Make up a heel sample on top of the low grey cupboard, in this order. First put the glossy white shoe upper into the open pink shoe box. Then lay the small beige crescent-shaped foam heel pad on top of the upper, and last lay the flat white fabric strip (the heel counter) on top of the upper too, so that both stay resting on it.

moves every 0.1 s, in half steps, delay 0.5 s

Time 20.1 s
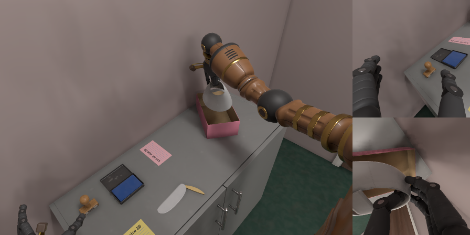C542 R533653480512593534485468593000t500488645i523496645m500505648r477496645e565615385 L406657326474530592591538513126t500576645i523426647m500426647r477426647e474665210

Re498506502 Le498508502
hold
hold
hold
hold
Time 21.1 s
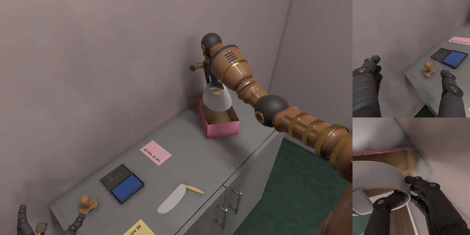C542 R533653480512593534485468593000t500488645i523496645m500505648r477496645e565620387 L406658326474530592591538513126t500576645i523426647m500426647r477426647e470672210

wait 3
R502506500508500502500
R502514500516500501500
R504522501524500503500
R504526501530500504500
R504530501532500505500
R504534501530498504500
R504544501
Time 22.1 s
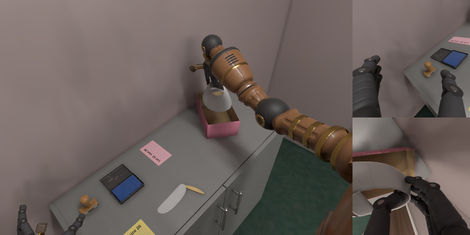C542 R533654480512592538485464592000t500488645i523496645m500505648r477496645e565623386 L406658326474530592591538513126t500576645i523426647m500426647r477426647e470672210

R502554500502500500500
R500560502488500499500
R500562502478500497500
R500556502474500496500
R500552500474500496500
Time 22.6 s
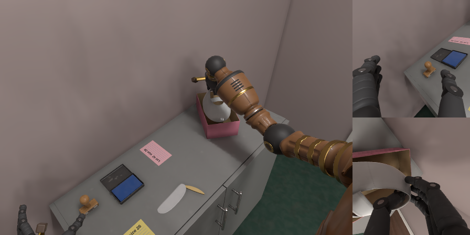C542 R534663481508579561486441579000t500488645i523496645m500505648r477496645e574643379 L406658326474530592591538513126t500576645i523426647m500426647r477426647e470672210

R500542500480500498500
R500534500484500499500
R500528500486500497500
R500524500490500498500r500497498
R500514500t500510495i500502500m500493496r500503500
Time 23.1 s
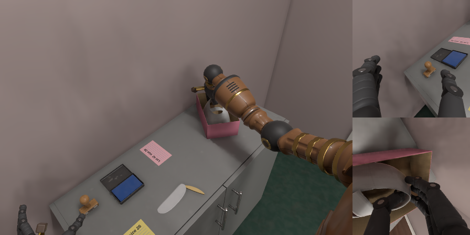C542 R534679482510588547485455588000t500488645i523496645m500505648r477496645e571641380 L406658326474530592591538513126t500576645i523426647m500426647r477426647e470672210

R500504500498500500500t500499499i500514502m500505498r500515502
Rt500492500i500517501m500512498r500521502
Rt500490501i500517501m500513499r500519501
Rt500490501i500515501m500512499r500514500
Rt500495500i500509501m500506500r500506500
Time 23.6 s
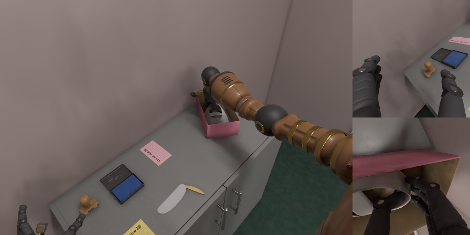C542 R534688482512593535485467593000t500488645i523496645m500505648r477496645e565628384 L406658326474530592591538513126t500576645i523426647m500426647r477426647e470672210

Rt500499500m500501500
Ri500501500
hold
hold
R502478492
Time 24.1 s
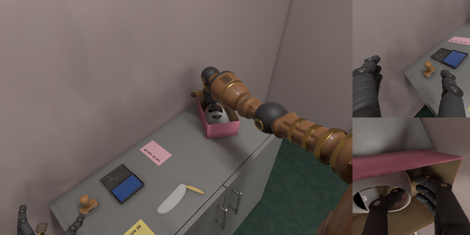C542 R534688482512593535485467593022t500480645i523517646m500519646r477518646e564626385 L406658326474530592591538513126t500576645i523426647m500426647r477426647e470672210

R503456484
R505440478
R505430477
R505422477500502500500
R505420477
R504436480498502500500
R503456488
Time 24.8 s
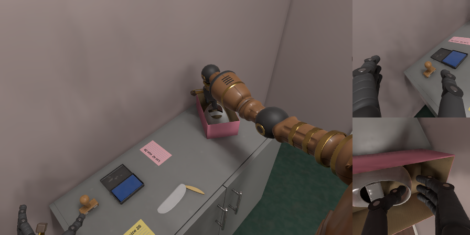C542 R534684480512593535484467593022t500479645i523519646m500519646r477519646e567631383 L406658326474530592591538513126t500576645i523426647m500426647r477426647e470672210

R499476496
hold
R500500500
hold
Rt500499500m500501500
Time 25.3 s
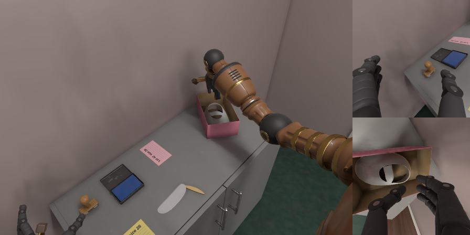C542 R536664474512593535486467593022t500479645i523519646m500519646r477519646e570635382 L406658326474530592591538513126t500576645i523426647m500426647r477426647e470672210

Rt500492503i500511503m500508503r500512504
Rt500477506i500539504m500526505r500538504
Rt500456503i500563495m500543503r500563494
Rt500455498i500568482m500545497r500567481
Rt500463495i500548479m500532495r500548479
Rt500480495r500522488
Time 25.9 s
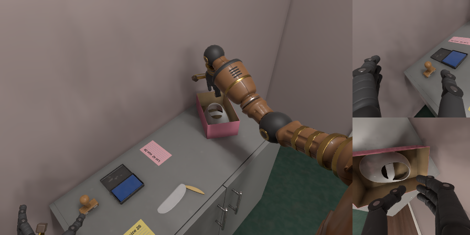C542 R536661473513593534486468594023t500479645i523519647m500519647r477519646e570634383 L406658326474530592591538513126t500576645i523426647m500426647r477426647e470672210

Rt500490497r500511492
Rt500496498i500504497
R500498498
R500490498r500501499e500494500 L500492500e500494500
R500478500e500480500 L500478500e500480500
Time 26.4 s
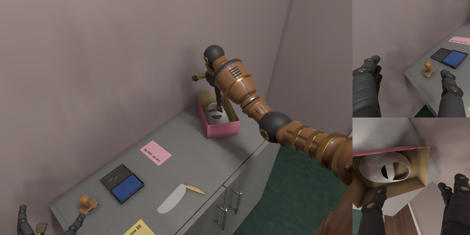C542 R536661473513593534486468594123t500430648i523597634m500571648r477596634e570634383 L406658326474530592591538513126t500576645i523426647m500426647r477426647e470672210

R500462500e500466500 L502462498e500466500
R502452498e500458502 L502452498e498458500
R502450498e500456502 L500450498e498456502
R500452500e500456500 L500452500e498458502
R500458500e500460500 L500458500e500460500
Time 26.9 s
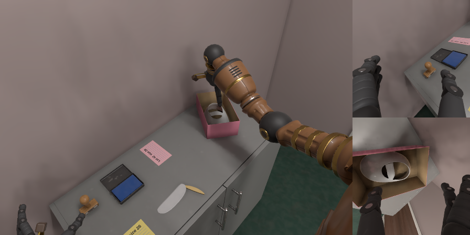C542 R535660473513593534486468594126t500425645i523602629m500574647r477603629e570634383 L406656326474530592591538513126t500576645i523426647m500426647r477426647e470672210

R500460500e500460500 L500460500e500460500
R500462500e500462500 L500462500e502460500
R500460500e500460500 L500460500e502460500
R500460498e500462500 L500460498e500460500
R500462500e502464500 L500462498e502462498
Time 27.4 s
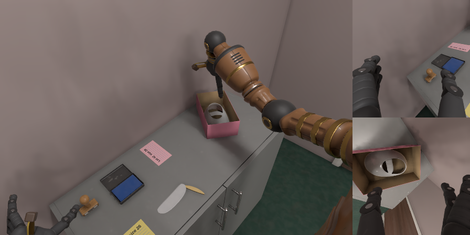C542 R536647473512593534486467593126t500425645i523603629m500574647r477603629e569622383 L406644326474530592591538513126t500576645i523426647m500426647r477426647e469661210

R500474500e502468498 L500472500e506466499
R500488500e502482498 Le506480501
hold
R500500500
hold
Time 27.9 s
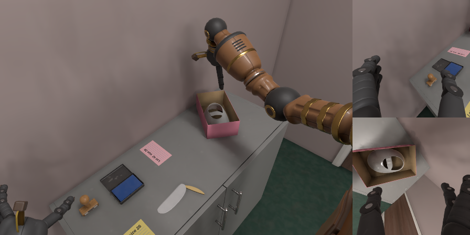C542 R536636473513593534486468594126t500425645i523603629m500574647r477603629e569611383 L406633326474530592591538513126t500576645i523426647m500426647r477426647e469649210

hold
R499498487500492500500t500503500m500497500
R495498474502484498500t500511500m500488500
R492500463503476497500t500511500
R487498454501470496500t500510499m500490499
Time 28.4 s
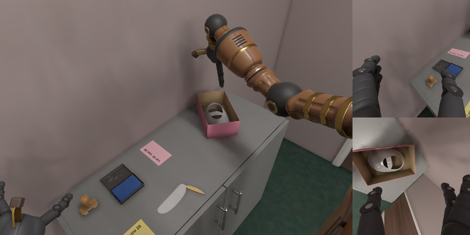C542 R535634473513593534486468594126t500425645i523603629m500574647r477603629e569607383 L406630326474530592591538513126t500576645i523426647m500426647r477426647e470645210

R487498448501466496500t500508499m500491499
R487500448501464496500t500507499m500490499
R487500448501464496500t500506500m500489500
R487500448501464496500t500506500m500488499
R485500448501464494500t500507500m500487495
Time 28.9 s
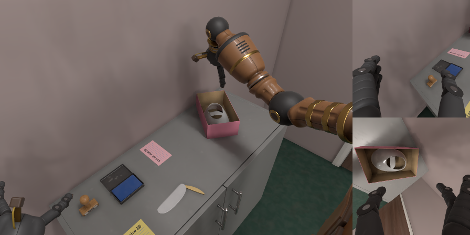C542 R534634467509592537472467590110t500435646i523603629m500562647r477603629e572613380 L406630326474530592591538513126t500576645i523426647m500426647r477426647e470645210

R485500448501464494500t500508500m500487490
R487500446501464496500t500509500m500487486
R487502448501464496500t500509498m500489489
R487504448501464496500t500509495m500490494
R487506448501464494500t500510491m500491498
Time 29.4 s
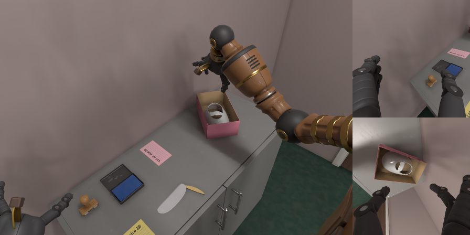C542 R530634452499591541441467574085t500444645i523603629m500546646r477603629e577625374 L406630326474530592591538513126t500576645i523426647m500426647r477426647e470645210

R485508448501464494500t500510488m500494499
R485510448501464496500t500512488
R487514448501464496500t500510492m500498500
R487516448501462496500t500508496m500499500
R487520448501464496500t500506499
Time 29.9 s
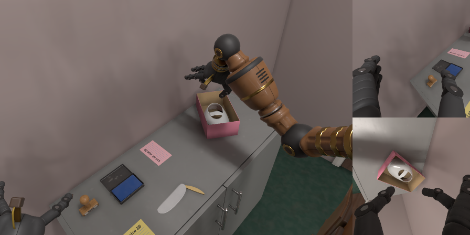C542 R525635437489591540418469548054t500456643i523603629m500527631r477603629e581633367 L406630326474530592591538513126t500576645i523426647m500426647r477426647e470645210

R487522448501464494500t500505500
R484524450501464494500t500505500i500499501m500497499r500499501
R484528450501464496500t500506499i500496503m500494498r500497503
R487532448501464496500t500500499i500499500m500498500r500499500
R487534448501464496500t500500501i500501499m500502500r500501499
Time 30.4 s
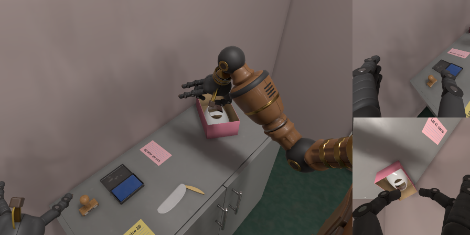C542 R521639423479591536405472515033t500472629i523603629m500522631r477603629e584640359 L406630326474530592591538513126t500576645i523426647m500426647r477426647e470645210

R485538448501464496500t500499501m500504501
R485540448501462496500r500504496
R484544450501462494500r500503497
R484546450503464495500
R487546448503464497500r500503497
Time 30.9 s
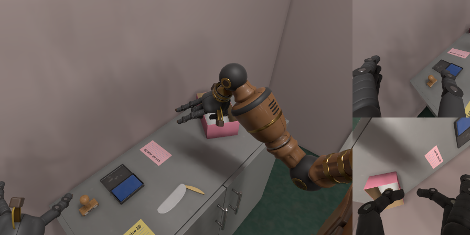C542 R517647408472591529405477480024t500477628i523600631m500519630r477600631e585646349 L406630326474530592591538513126t500576645i523426647m500426647r477426647e470645210

R487546448501464496500
R485546448501464496500r500502498
R485546448501464496500
R484546450503464497500
R484546450503464495500r500504496
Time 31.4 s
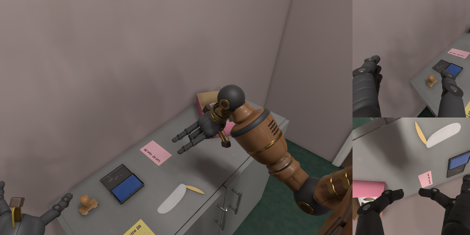C542 R512659393467592520417482447028t500476629i523603629m500522630r477601631e584652334 L406630326474530592591538513126t500576645i523426647m500426647r477426647e470645210

R486542452501466494500r500504496
R487538456501470496500
R491528467500478498500
R494518478500486498500
R498508489500492500500
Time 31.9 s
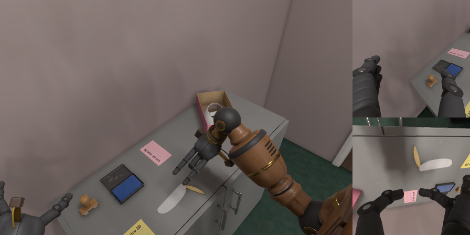C542 R508672379466593510440486421028t500476629i523602629m500522630r477600632e582655319 L406630326474530592591538513126t500576645i523426647m500426647r477426647e470645210

hold
hold
hold
hold
R500518500
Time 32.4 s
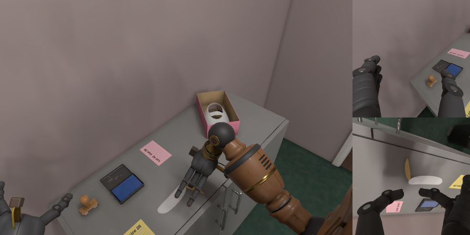C542 R505680369467594503458489410028t500476629i523602629m500522630r477600632e579655308 L406630326474530592591538513126t500576645i523426647m500426647r477426647e470645210

R500538500500502500500
R502548498500504500500
R502548498500504500500
R502540498
R502530498
R500524498
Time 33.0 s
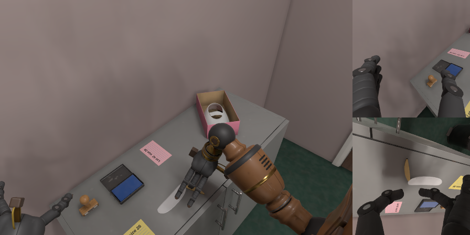C542 R505682369467594503459488410028t500476629i523602629m500522630r477600632e579656308 L406630326474530592591538513126t500576645i523426647m500426647r477426647e470645210

R500522500
R500520500
R500518500
R500512500
R500508498500502500500
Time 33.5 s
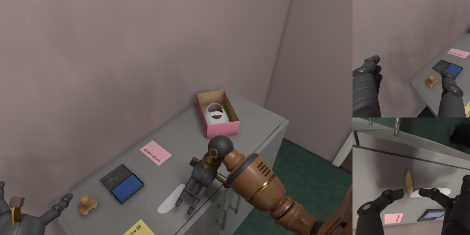C542 R506694369467594504457488411028t500476629i523602629m500522630r477600632e583656306 L406630326474530592591538513126t500576645i523426647m500426647r477426647e470645210

L500500500
hold
hold
R501504496t500498502
R501502496t500502502m500496500r500503498
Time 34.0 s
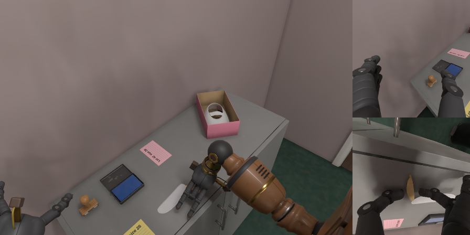C542 R506698370467594504457489411028t500477628i523602629m500522630r477600632e584656306 L406630326474530592591538513126t500576645i523426647m500426647r477426647e470645210

R500502498t500509501m500495500
Rt500504501m500495500
Rt500503500m500495500
Rt500502500m500495500
Rm500496500
Rt500502501m500497500
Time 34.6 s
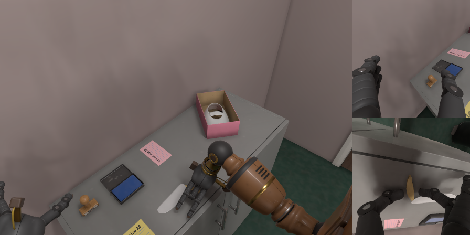C542 R506698369467594505456489411026t500477628i523602629m500521630r477601631e583656305 L406630326474530592591538513126t500576645i523426647m500426647r477426647e470645210

Rt500500501m500499500
Rt500501500i500498502m500497499r500498502
Ri500495504m500497499r500494505
Ri500494505m500497499
Rt500501500i500494505m500497499r500495504
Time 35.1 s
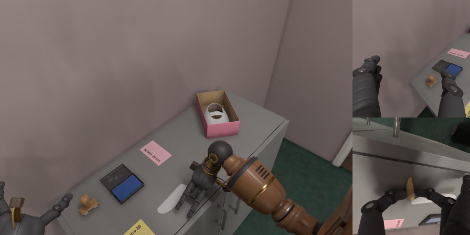C542 R506698369467594504456489411012t500483628i523602629m500513630r477602629e584656306 L406630326474530592591538513126t500576645i523426647m500426647r477426647e470645210

Rt500502501i500504497m500502501r500505496
hold
hold
Rt500501501
R502498498
R507490495
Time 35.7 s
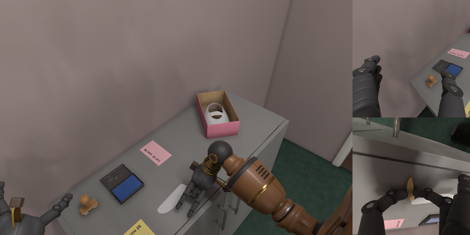C542 R506698369467594504456489411008t500485628i523597634m500510630r477597634e584656306 L406630326474530592591538513126t500576645i523426647m500426647r477426647e470645210

R511480494t500500501
R513470495
R512458501
R508446510
R507442516t500500499
R505452513
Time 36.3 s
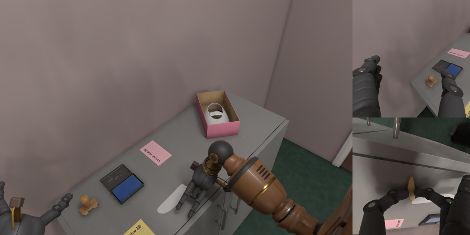C542 R506698369467594504456489411009t500486629i523602630m500512631r477603629e584657305 L406630326474530592591538513126t500576645i523426647m500426647r477426647e470645210

R502468511
R501486504
hold
hold
R497514495502492498500t500496500m500503500
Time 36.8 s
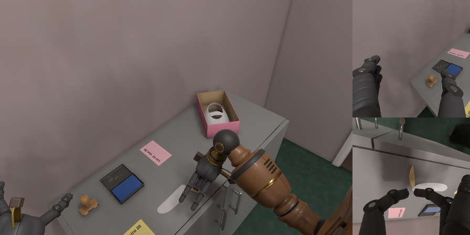C542 R509685370467594504456489411009t500486629i523602630m500512631r477603629e584657308 L406630326474530592591538513126t500576645i523426647m500426647r477426647e470645210

R491528492503484497500t500490501m500510500
R488538487503482495500m500509500
R488542487506480493500t500493500
R492540490505484495500
R493532492503488497500
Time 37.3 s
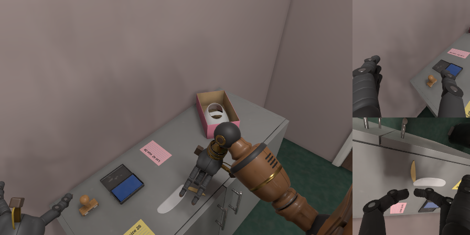C542 R510681371467594504456489411009t500486629i523602630m500512631r477603629e584656310 L406630326474530592591538513126t500576645i523426647m500426647r477426647e470645210

R497528495
R498526498502498500500
R500524498
R500520500
R502512500
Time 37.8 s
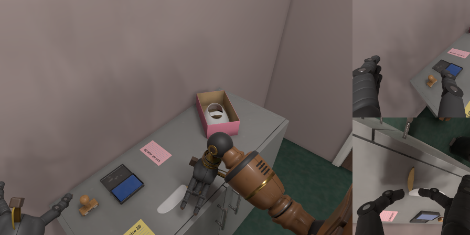C542 R507691369471596503471494405027t500477629i523602630m500522631r477603629e581656306 L406630326474530592591538513126t500576645i523426647m500426647r477426647e470645210

hold
hold
Rt500506501m500495500
hold
Rt500505501m500495500
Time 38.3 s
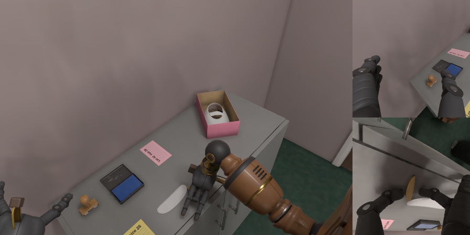C542 R506699368472596503474495404027t500477628i523602630m500522631r477603629e582656305 L406630326474530592591538513126t500576645i523426647m500426647r477426647e470645210

Rt500503501m500495500
Rm500495500
Rt500502501
Rt500503501
Rt500501501
Rt500500499i500499501m500496498r500499501
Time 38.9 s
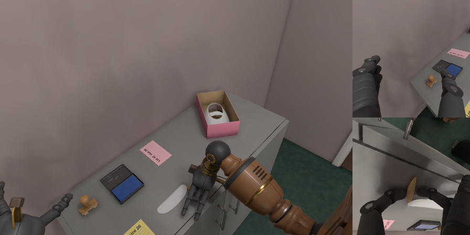C542 R507699368472596503474496404018t500482628i523602630m500517631r477603629e582656305 L406630326474530592591538513126t500576645i523426647m500426647r477426647e470645210

Rt500500499i500497503r500496503
Ri500496504r500495504
R500502498t500501500i500496504r500496504
Rm500498500r500494505
Ri500497502r500494504
Ri500497502r500497502
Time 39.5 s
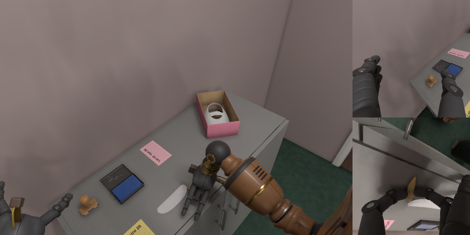C542 R507699368472596503473496404010t500484628i523602630m500511630r477602629e582656305 L406630326474530592591538513126t500576645i523426647m500426647r477426647e470645210

R502498498t500502500i500496503r500498501
R507490497i500494505r500498501
R511478498498500500500i500494504r500498501
R514466501496500501500t500501500i500498502r500501500
R514454509493504503500i500502499m500499500r500503498
R512444521489512504500r500504497
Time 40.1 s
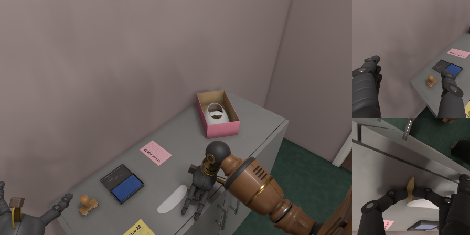C542 R506699368472596503473495404007t500484628i523598633m500509630r477593637e582656305 L406630326474530592591538513126t500576645i523426647m500426647r477426647e470645210

R509442524489514504500i500505496r500503497
R506452520491510502500r500504497
R503470513494506501500i500505496r500503497
Rr500503498
R502496500i500502498
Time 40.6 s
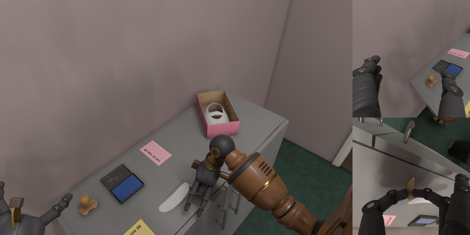C542 R509692368471596500472492404006t500485628i523595636m500509630r477594637e584656308 L406630326474530592591538513126t500576645i523426647m500426647r477426647e470645210

Rr500502499
R500500500r500501499
hold
Rr500501499
hold
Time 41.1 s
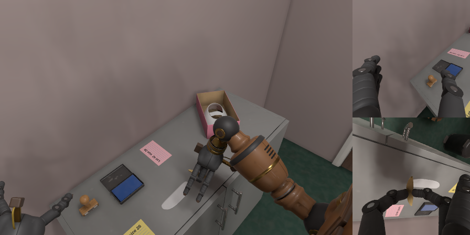C542 R511681373469595496465485408006t500485628i523600632m500509630r477598633e585656318 L406630326474530592591538513126t500576645i523426647m500426647r477426647e470645210

hold
hold
hold
hold
hold
